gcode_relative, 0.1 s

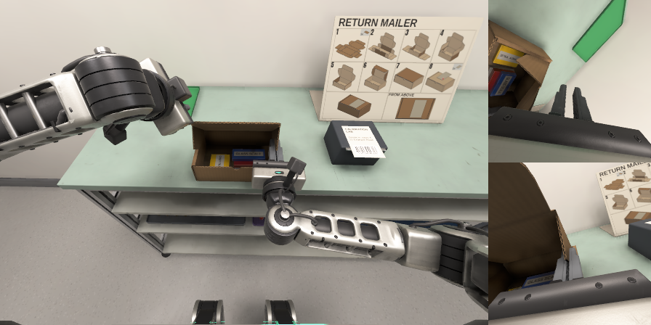R 459 -78 83, 100 -4 -2, -4 -100 -3, 2. L 476 134 194, 78 -2 -62, 56 46 69, 14. Base. Head 0 52. Camera 115 0 445, 62 0 -78, 0 -100 0

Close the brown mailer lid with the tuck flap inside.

T1 G91 G1 X0.0 Y0.0 Z0.0 A0.0 B0.0 C0.0 S0.0
T2 G91 G1 X-3.4 Y-17.4 Z9.1 A3.2 B7.5 C-3.8 S54.0
